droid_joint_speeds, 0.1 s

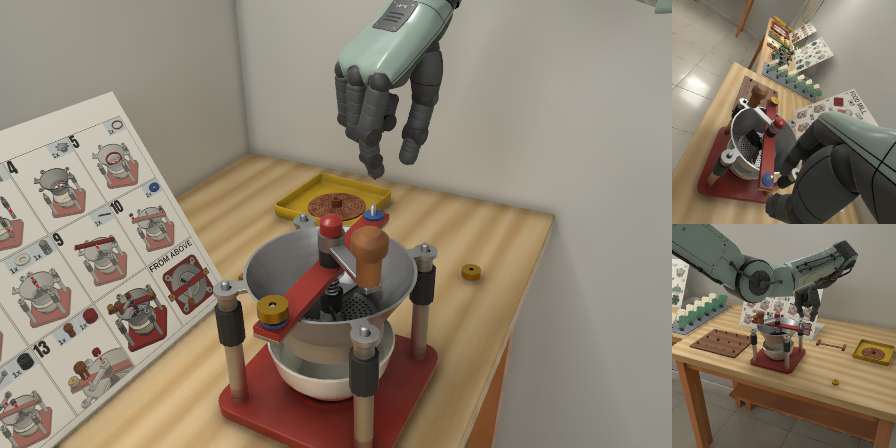R joints 16 41 56 37 -98 -90, 701 -54 228, 0 0 -100, 20 98 0, 16, tips 19 32 149, 20 81 150, 8 53 85, -13 48 77. Torso joints 840. Base. Camera 387 444 482, 54 -68 -50, -79 -61 -2

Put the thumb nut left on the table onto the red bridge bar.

[0.21, -0.50, 0.75, -0.10, 0.48, 1.05, 0.79, 0.000, 0.000, 0.000, 0.000, 0.000, 0.000, 0.000, 0.000, 0.000, 0.001, 0.001, 0.016, 0.000, 0.000, 0.000, 0.00]
